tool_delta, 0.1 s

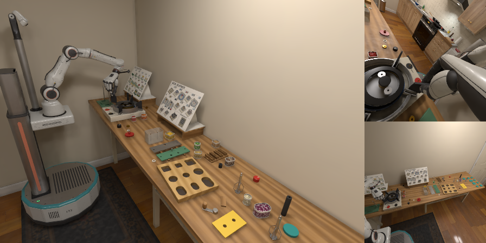R -605 569 1795, -2 100 -6, -39 -7 -92, 0, tips 21 56 176, 23 78 178, 9 64 89, -15 61 79, -31 59 72. Base. Camera 748, 2 41 91, 100 -5 0

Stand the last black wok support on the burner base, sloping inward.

R500499515499500501500t507529488i505472487m500499500r500500500l501500501 B500500500
